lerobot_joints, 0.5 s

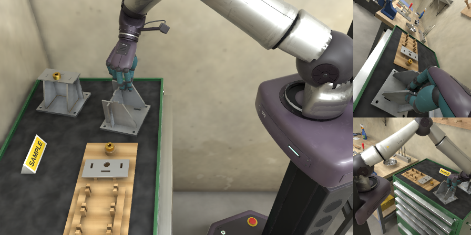R joints 42 64 -34 74 -113 -85 33, 400 -384 103, 6 3 -100, 60 79 7, 0, tips 16 37 124, 25 50 126, 6 51 125, -10 43 56, -22 42 51. Torso joints 902. Base. Camera 540 406 720, -26 -68 -69, -94 35 0
{"j1.pos": 41.6, "j2.pos": 64.1, "j3.pos": -34.0, "j4.pos": 73.7, "j5.pos": -113.2, "j6.pos": -85.2, "j7.pos": 32.8, "grip.pos": 0, "thumb_x.pos": 15.9, "thumb_y.pos": 36.8, "thumb_z.pos": 123.8, "index_x.pos": 24.6, "index_y.pos": 49.9, "index_z.pos": 125.5, "middle_x.pos": 6.5, "middle_y.pos": 51.0, "middle_z.pos": 125.3, "ring_x.pos": -10.5, "ring_y.pos": 43.2, "ring_z.pos": 55.6, "little_x.pos": -21.8, "little_y.pos": 41.6, "little_z.pos": 50.8, "t1.pos": 902.4, "forward.pos": 0.0, "left.pos": 0.0, "turn_left.pos": 0.0}

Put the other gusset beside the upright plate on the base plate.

{"j1.pos": 41.7, "j2.pos": 64.8, "j3.pos": -33.8, "j4.pos": 73.3, "j5.pos": -112.9, "j6.pos": -84.9, "j7.pos": 32.6, "grip.pos": 0, "thumb_x.pos": 23.2, "thumb_y.pos": 73.9, "thumb_z.pos": 103.7, "index_x.pos": 17.4, "index_y.pos": 29.6, "index_z.pos": 115.4, "middle_x.pos": 4.5, "middle_y.pos": 34.9, "middle_z.pos": 115.8, "ring_x.pos": -10.3, "ring_y.pos": 42.7, "ring_z.pos": 55.6, "little_x.pos": -21.2, "little_y.pos": 41.1, "little_z.pos": 51.6, "t1.pos": 902.5, "forward.pos": 0.0, "left.pos": 0.0, "turn_left.pos": 0.0}
